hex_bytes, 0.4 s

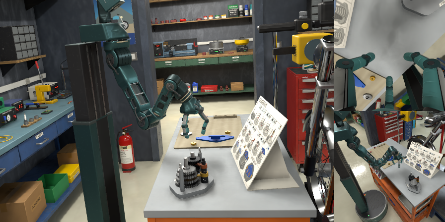R 75 494 1560, 0 100 -1, -100 0 6, 77, tips 0 -47 152, 40 23 152, -40 23 152. Base. Camera 633, -2 24 97, 100 9 0

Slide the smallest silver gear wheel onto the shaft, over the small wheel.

33887592480B7F75D07A8800800800800800800800800800800800800
